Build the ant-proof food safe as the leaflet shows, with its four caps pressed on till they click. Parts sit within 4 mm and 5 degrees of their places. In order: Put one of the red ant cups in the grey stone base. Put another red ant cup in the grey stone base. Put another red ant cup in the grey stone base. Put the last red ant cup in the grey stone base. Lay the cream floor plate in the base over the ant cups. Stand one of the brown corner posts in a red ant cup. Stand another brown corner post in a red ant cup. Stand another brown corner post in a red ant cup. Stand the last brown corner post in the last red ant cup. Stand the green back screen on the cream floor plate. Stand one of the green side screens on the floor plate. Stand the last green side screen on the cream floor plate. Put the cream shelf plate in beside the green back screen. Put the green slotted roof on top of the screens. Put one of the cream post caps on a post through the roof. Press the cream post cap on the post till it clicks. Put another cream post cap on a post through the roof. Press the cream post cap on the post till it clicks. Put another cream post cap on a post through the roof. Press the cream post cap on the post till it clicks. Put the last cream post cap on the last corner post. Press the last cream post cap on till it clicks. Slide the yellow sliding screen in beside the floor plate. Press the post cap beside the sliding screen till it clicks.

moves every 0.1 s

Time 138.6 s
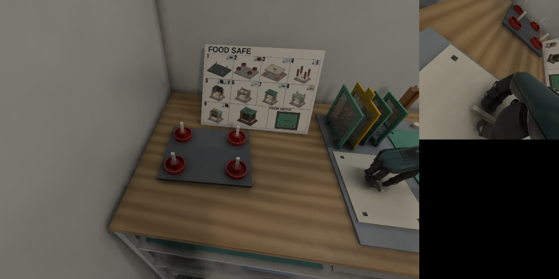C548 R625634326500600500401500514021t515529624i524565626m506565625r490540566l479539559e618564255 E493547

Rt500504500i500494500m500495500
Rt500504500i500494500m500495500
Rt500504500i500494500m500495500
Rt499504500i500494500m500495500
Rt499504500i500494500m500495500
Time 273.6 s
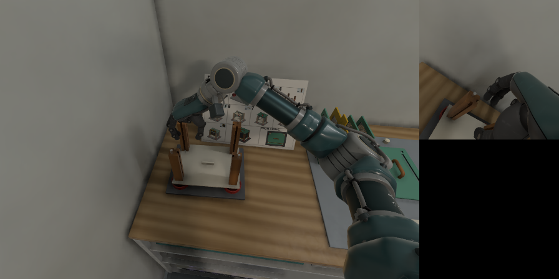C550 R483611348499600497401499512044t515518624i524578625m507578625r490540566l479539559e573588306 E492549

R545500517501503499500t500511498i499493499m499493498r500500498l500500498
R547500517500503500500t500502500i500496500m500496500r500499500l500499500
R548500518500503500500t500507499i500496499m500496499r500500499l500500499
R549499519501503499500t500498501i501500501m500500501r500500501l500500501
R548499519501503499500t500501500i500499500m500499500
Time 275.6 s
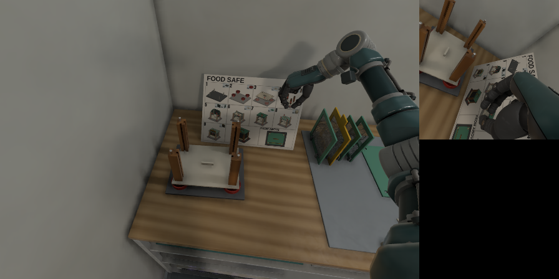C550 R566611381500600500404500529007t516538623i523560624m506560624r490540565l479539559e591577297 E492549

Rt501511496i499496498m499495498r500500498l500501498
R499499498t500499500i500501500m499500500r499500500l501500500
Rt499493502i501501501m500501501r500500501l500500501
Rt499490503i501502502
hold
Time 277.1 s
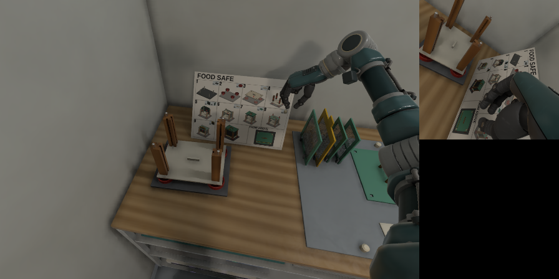C550 R567611381500600500404500529011t515534624i524560626m506560625r490540566l479539560e593577297 E492549

B482451518
B482450518
B483450518
B483451517
B484453517
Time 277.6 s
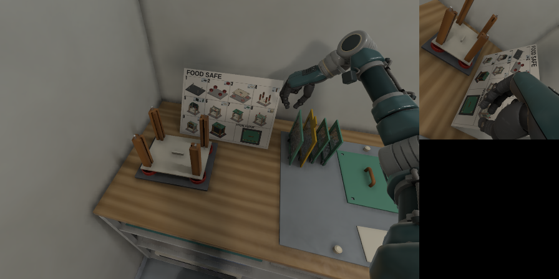C550 R567611381500600500404500529011t515534624i524560626m506560625r490540566l479539560e591577298 E492549

B485456516
B486460514
B487465512
B489470511
B491476509
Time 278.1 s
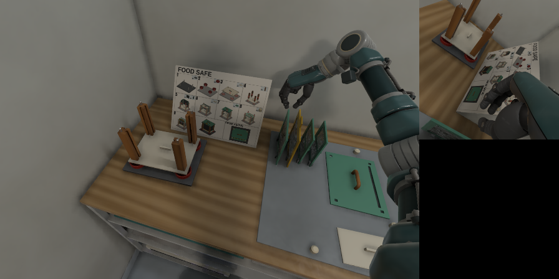C550 R566611381500600500404500529011t515534624i524560626m506560625r490540566l479539560e590577298 E492549

B494482506
B496489504
hold
hold
hold
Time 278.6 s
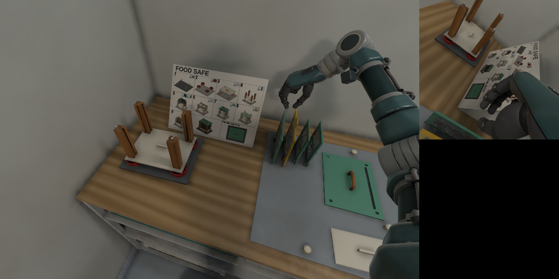C550 R566611381500600500404500529011t515534624i524560626m506560625r490540566l479539560e591577297 E492549

hold
hold
hold
hold
hold
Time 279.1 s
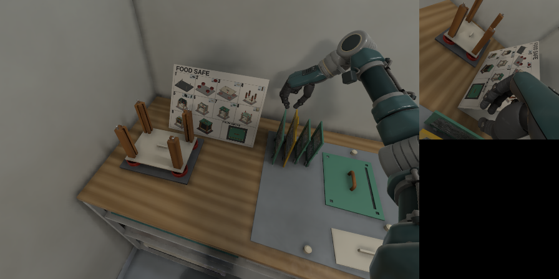C550 R567611381500600500404500529011t515534624i524560626m506560625r490540566l479539560e591577297 E492549

hold
E490497
E466492
E437485
E420482
E426483
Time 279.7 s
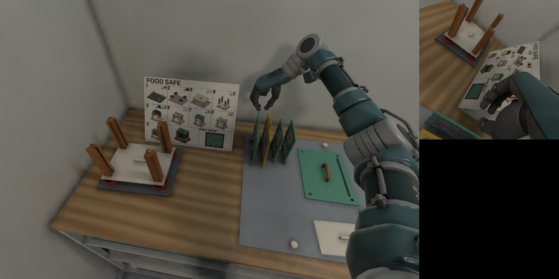C548 R537612391500600500401500511011t515534624i524560626m506560625r490540566l479539560e576578313 E481546

E450489
hold
hold
hold
R500499498
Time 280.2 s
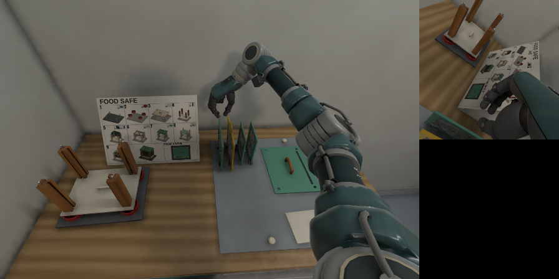C545 R508613395500600500400500494011t515534624i524560626m506560625r490540566l479539560e561579326 E471544

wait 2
R500506500
R500513503
R500521506500501500500
R500524508
R501526507
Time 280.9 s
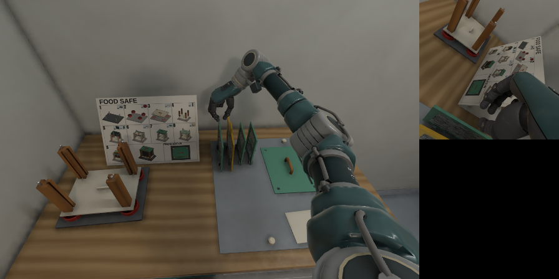C545 R508620398500600500400500494011t515534624i524560626m506560625r490540566l479539560e557580326 E471544

R500524506
R500520504
R499515501
R500513499
R501513499
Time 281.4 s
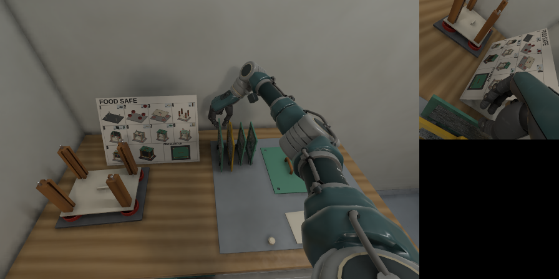C545 R508631401500600500400500494011t515534624i524560626m506560625r490540566l479539560e552583327 E471544

R501512499
R500511499
R500509498
R499507497
R500504497
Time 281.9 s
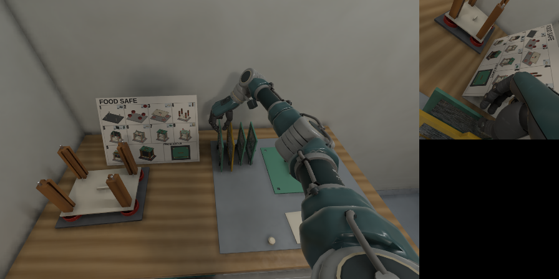C545 R509636401500600500400500494011t515534624i524560626m506560625r490540566l479539560e551584327 E471544

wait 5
R499498497
hold
hold
R500499497
hold
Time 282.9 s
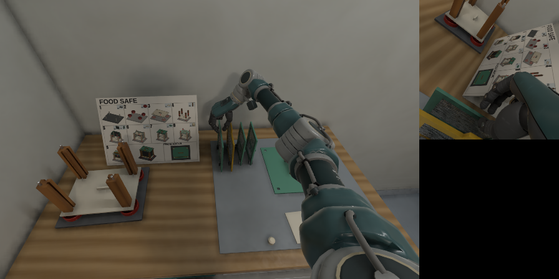C545 R509637401500600500400500494011t515534624i524560626m506560625r490540566l479539560e551585327 E471544

hold
R499502497500501500500
R499505496
R499507496
R500507497
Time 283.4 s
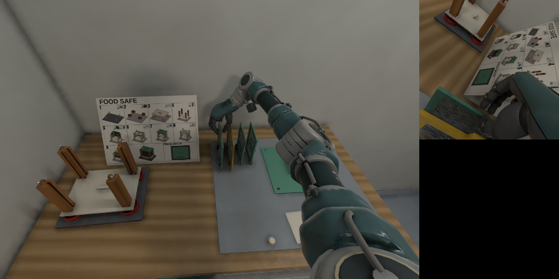C545 R509639401500600500400500495011t515534624i524560626m506560625r490540566l479539560e551586326 E471544

R500506497
R500505497
R499502497
R499501497
hold
hold
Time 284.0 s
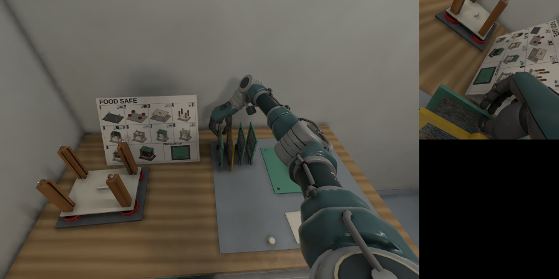C545 R509641401500600500400500495011t515534624i524560626m506560625r490540566l479539560e550587326 E471544

Rt500503500i500497500m500497500
Rt500505500i500494500m500495500
Rt500505500m500495500
Rt500505500i500494500m500495500
Rt500499500i500499500m500497500
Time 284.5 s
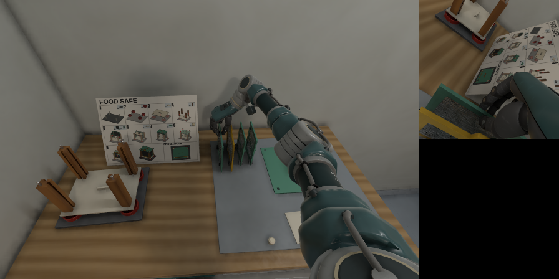C545 R509641401500600500400500495003t515537625i524555626m506555626r490540566l479539560e550587326 E471544

Rt502515494i498492496m500493496r500500498l500500499
Rt504531485i496486493m499487492r500500497l500500497
Rt506541476i495481490m498483488
Rt505539478r500500497l501500497
R500497497i495480490m498482489r500500497
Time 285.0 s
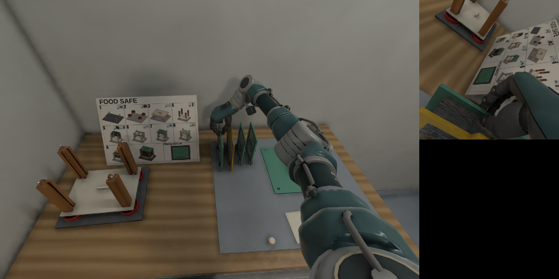C545 R509642401500600500400500495000t515540624i524554625m507554624r490540563l479539557e550587326 E471544

R500494497r500500497l501501498
R500490497i494481491r500500497l500500498
R499487497
R499486498t506538478r500501497l500500498
R499487498
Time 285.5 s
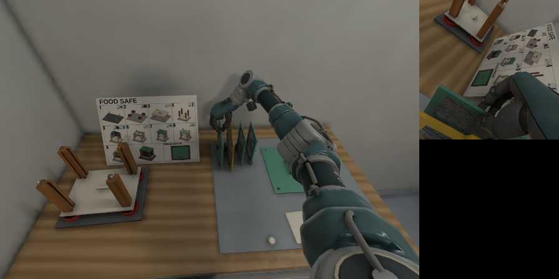C545 R509637401500600500400500495000t515539624i526553625m506554624r490541558l479540553e552586326 E471544

R499488497
R499487497r500501498l500501498
R500487497
R501488498
R500490497r499501499l500501499
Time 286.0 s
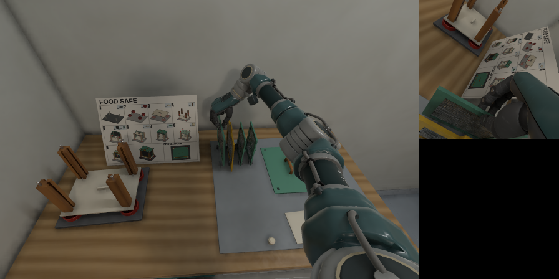C545 R509631401500600500400500495000t515539624i526553625m506554625r490542556l478541551e553584326 E471544

hold
hold
R500499498
Ri493481490r500501500
R499498498
R499493497
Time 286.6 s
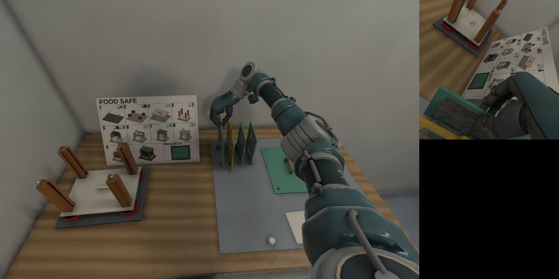C545 R509630401500600500400500495000t514540624i523554625m505554625r490543556l478542550e553584327 E471544

R500485496
R500474496e505488502
R499467496
R498461495
R496459494
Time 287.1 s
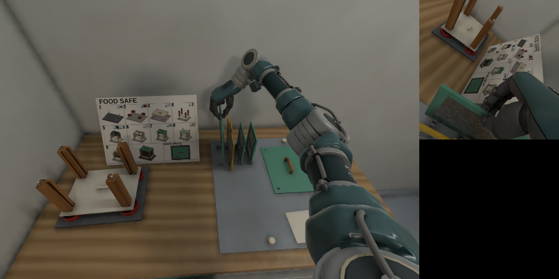C545 R508617400500600500400500495000t514540624i522554625m505554624r490543556l478542550e556578327 E471544

R497459494
R499460494
R499460493
R498461493
R496464493
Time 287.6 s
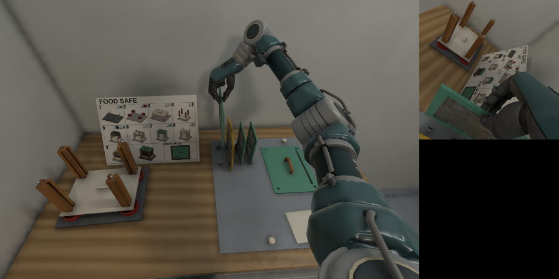C545 R508597397500600500400500495000t514540624i522554625m505554624r490543556l478542550e557571328 E471544

R494469493500501500500
R490476492500505500500
R486482490500510500500
R483488488500512501500e510501496
R481493488500513501500
